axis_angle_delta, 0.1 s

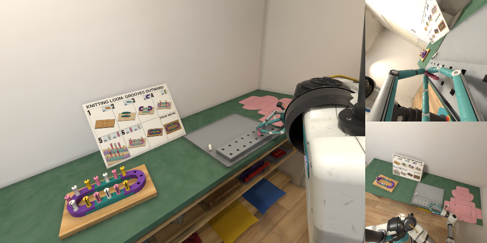R 218 -446 871, 67 74 -8, -2 -8 -100, 8, tips 0 -8 198, 10 5 198, -10 5 199. Base. Camera 159 288 1271, 48 -76 -44, -87 -49 -11

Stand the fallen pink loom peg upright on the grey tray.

position: 0.0 0.0 -0.5; rotation: 0.98 -0.21 0.00 0.6; gripper: 0.0; thumb: 0.0 0.4 -0.1; index: -0.9 -0.4 -0.3; middle: 1.1 -0.3 -0.4
base: 0.0 0.0 0.0
